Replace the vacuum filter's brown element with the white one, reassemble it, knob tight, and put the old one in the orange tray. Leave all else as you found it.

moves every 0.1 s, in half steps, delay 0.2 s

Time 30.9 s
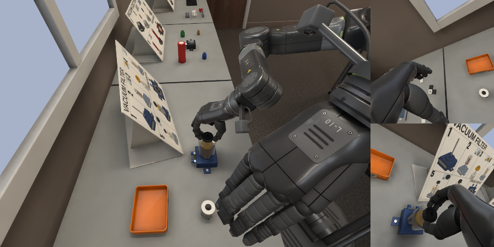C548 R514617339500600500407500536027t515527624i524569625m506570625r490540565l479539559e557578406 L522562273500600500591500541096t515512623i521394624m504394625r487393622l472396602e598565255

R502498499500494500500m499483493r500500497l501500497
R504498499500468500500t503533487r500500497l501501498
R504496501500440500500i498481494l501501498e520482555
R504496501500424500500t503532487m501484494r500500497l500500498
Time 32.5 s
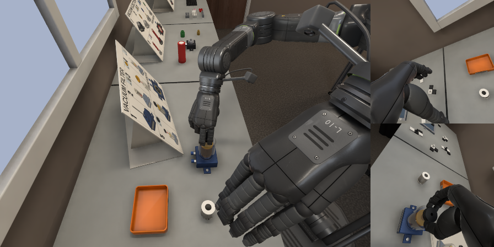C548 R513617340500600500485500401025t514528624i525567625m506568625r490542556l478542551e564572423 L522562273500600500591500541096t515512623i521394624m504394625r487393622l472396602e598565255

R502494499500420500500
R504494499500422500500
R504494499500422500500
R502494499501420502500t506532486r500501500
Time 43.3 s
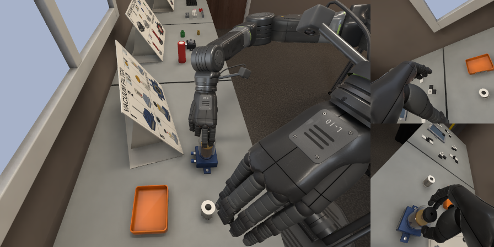C548 R514616340500600500463500407044t515517624i524576626m506576625r490540566l479539559e566571425 L522562273500600500591500541096t515512623i521394624m504394625r487393622l472396602e598565255

R503496497500588500500e498512493
R503498497500592500500
R503500497500596500500
R501498496499596502500
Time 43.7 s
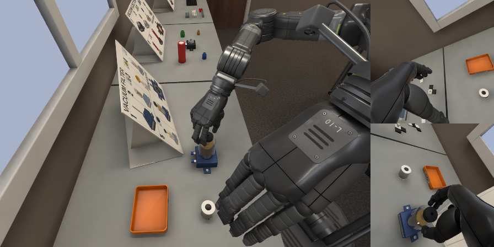C548 R514616340501600500415501447044t515517624i524576626m506576625r490540566l479539559e566573425 L522562273500600500591500541096t515512623i521394624m504394625r487393622l472396602e598565255

R501498496502598501500e465516432
R501498498502598499500
R501496498502586501500e467510424
R504498499502550501500
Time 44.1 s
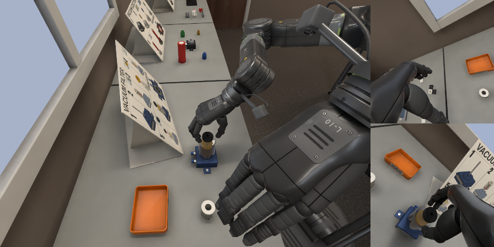C548 R514617339500600499400500505044t515517624i524576626m506576625r490540566l479539559e560576412 L522562273500600500591500541096t515512623i521394624m504394625r487393622l472396602e598564255

R504498499502518501500
hold
Rt500504500i500495500m500496500
Rt500505500i500494500m500495500
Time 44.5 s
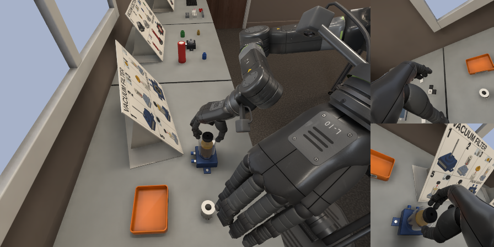C548 R514616339499600499407499536044t515517624i524576626m506576625r490540566l479539559e557577407 L522562273500600500591500541096t515512623i521394624m504394625r487393622l472396602e598564255

Rt500505500i500494500m500495500
Rt500504500i500494500m500495500
Rt500504500i500494500m500495500
Rt500504500i500499500m500499500
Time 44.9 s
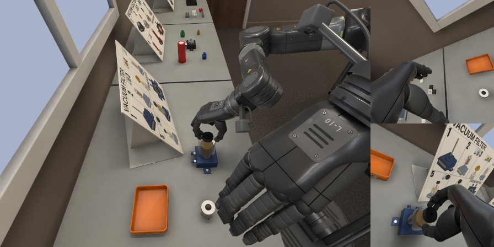C548 R514617339499600500407500536034t515522624i524570626m506571625r490540566l479539559e557577406 L522562273500600500591500541096t515512623i521394624m504394625r487393622l472396602e598565255

Rt500504500m500501500
Rt500502500
Rt501509498i499491498m500493498r500500499
Rt502521493i498484495m500486495r500500497l500501498
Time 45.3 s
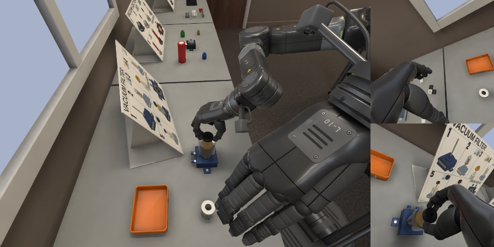C548 R514616339499600500407500536030t515525625i524570626m506571626r490540566l479539559e557577406 L522562273500600500591500541096t515512623i521394624m504394625r487393622l472396602e598565255

Rt503532487i497478493m499481492l501500497
Rt503532487r500500497l501501497
R504496499500490500500t503532487m499483493r500500497l501501498
R504496499500462500500l501500498
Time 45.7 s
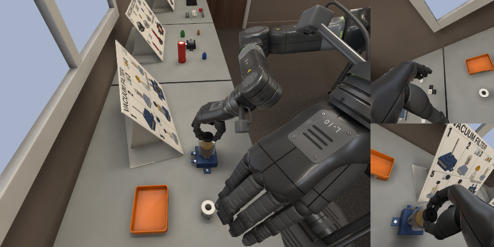C548 R513617339499600500407500535025t515528624i524567625m505568625r490540562l479540556e557577406 L522562273500600500591500541096t515512623i521394624m504394625r487393622l472396602e598565255

R504496499500436500500r500500497l500500498
R504496501500422500500
R504496501500420500500r500501497l500500498
R504496501500420500500e527478553
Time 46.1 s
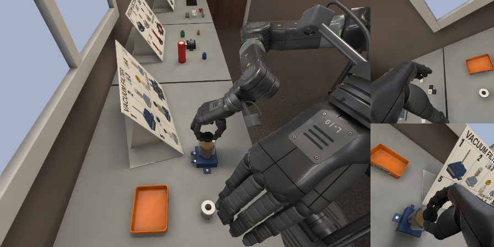C548 R514617339500600500400500498025t515528624i524567626m505568625r490540559l479540554e561576416 L522562273500600500591500541096t515512623i521394624m504394625r487393622l472396602e598565255

R504496501500420500500i497479493r500501498l500501498
R504496501500420500500
R504496501500422500500
R502494501498420499500t502531487r500501499l500501499
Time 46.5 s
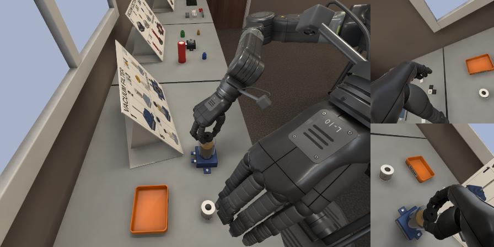C548 R514617339500600501417500444025t515528624i524567626m505568625r490541557l478541552e566572425 L522562273500600500591500541096t515512623i521394624m504394625r487393622l472396602e598565255

R502494501498420499500
R502494501500422500500
R502494501500422500500r499502499
R502494501500422500500
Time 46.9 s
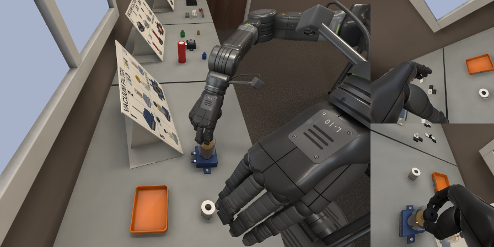C548 R514617340500600501461500408025t515528624i524567626m505568625r490542556l478542551e566571426 L522562273500600500591500541096t515512623i521394624m504394625r487393622l472396602e598565255

R502494501498422499500
R502492501500422500500
R502492501500420500500e464498434
R501492498500420500500e466492428
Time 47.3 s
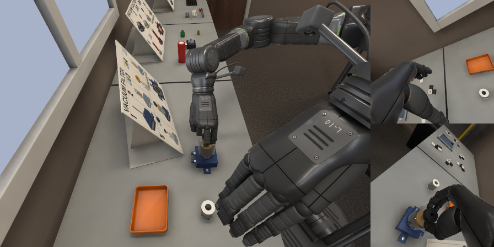C548 R513616340500600500523500403025t514528624i524567626m505568625r490543556l478542551e561574417 L522562273500600500591500541096t515512623i521394624m504394625r487393622l472396602e598565255

R501492498499420502500
R502492499499422502500
R502492499502422501500
R502492499502422501500
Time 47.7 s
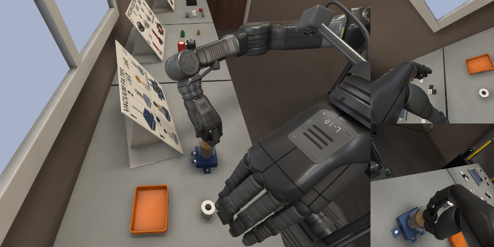C548 R513616340500600499567499426025t514528624i524567626m505568625r490543556l478542551e555573402 L522562273500600500591500541096t515512623i521394624m504394625r487393622l472396602e598565255

R502492499502430501500
R502492499501460502500
R504492499499486502500
hold
